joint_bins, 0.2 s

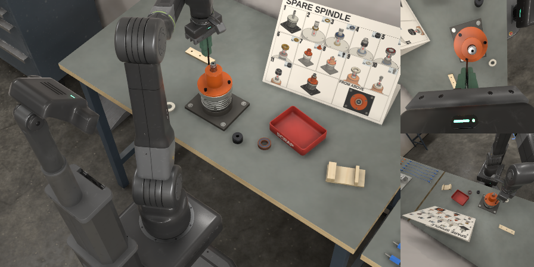R joints -30 22 80 0 79 -50, 487 172 213, 0 -1 -100, -99 16 0, 4. Torso joints 421. Base. Camera -405 -671 1349, 43 45 -78, 64 -77 -9

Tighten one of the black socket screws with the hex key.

127 127 129 128 127 38 1 128 128 128 128
